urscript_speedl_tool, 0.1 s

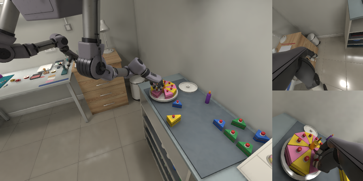R 83 516 716, 6 100 -4, 100 -6 -3, 5, tips 15 38 124, 21 58 125, 5 58 124, -12 42 56, -28 40 51. L -532 392 937, -19 94 -28, -48 -34 -81, 96, tips 15 12 123, 26 -105 124, 5 -106 125, -16 -106 122, -40 -102 103. Base. Camera 604, -6 58 81, 99 11 0

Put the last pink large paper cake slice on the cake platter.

speedl(in_tool([0.000, 0.000, 0.000, 0.00, 0.00, 0.00]), a=5) # right
rq_move(237) # right
set_thumb([-0.009, -0.114, 0.034]) # right
set_index([0.001, 0.058, 0.015]) # right
set_middle([0.000, 0.065, 0.025]) # right
set_ring([0.000, 0.000, 0.000]) # right
set_little([0.000, 0.000, 0.000]) # right
speedl(in_tool([0.000, 0.000, 0.000, 0.00, 0.00, 0.00]), a=5) # left
rq_move(0) # left
set_thumb([0.000, 0.000, 0.000]) # left
set_index([0.000, 0.000, 0.000]) # left
set_middle([0.000, 0.000, 0.000]) # left
set_ring([0.000, 0.000, 0.000]) # left
set_little([0.000, 0.000, 0.000]) # left
set_base([0.000, 0.000, 0.00])
